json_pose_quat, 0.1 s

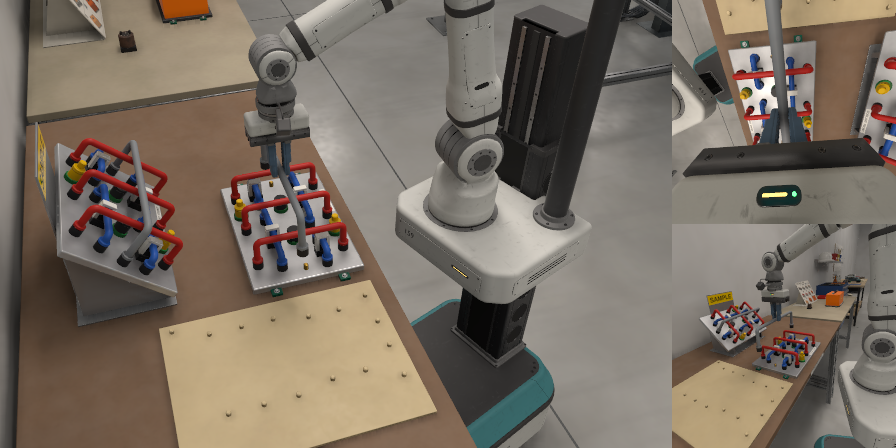R 444 -131 210, 0 1 -100, 94 -35 0, 13. Base. Camera 1025 784 978, -47 -60 -64, -79 62 0
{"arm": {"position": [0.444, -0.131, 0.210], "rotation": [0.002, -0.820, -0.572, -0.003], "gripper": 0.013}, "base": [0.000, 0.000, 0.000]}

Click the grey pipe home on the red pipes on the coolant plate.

{"arm": {"position": [0.411, -0.173, 0.194], "rotation": [0.001, -0.820, -0.572, 0.000], "gripper": 0.000}}
